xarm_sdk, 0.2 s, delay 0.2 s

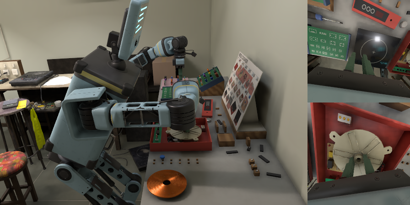R 422 3 57, 0 -1 -100, 47 -88 1, 27. L 409 383 195, 0 0 -100, -1 -100 0, 21. Base. Camera 400 -1095 673, -10 91 -39, 99 8 -7
right.set_servo_cartesian([422.3, 3.1, 56.9, 179.6, 0.1, 27.8])
right.set_gripper_position(210)
left.set_servo_cartesian([409.0, 383.3, 195.4, 179.8, 0.3, -0.4])
left.set_gripper_position(160)
base.move(0.0, 0.0, 0.0)

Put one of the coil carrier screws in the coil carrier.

right.set_servo_cartesian([422.4, 3.1, 56.8, 179.6, 0.1, 27.8])
right.set_gripper_position(326)
left.set_servo_cartesian([408.8, 383.4, 195.4, 179.8, 0.3, -0.4])
base.move(-0.1, 0.0, 0.0)
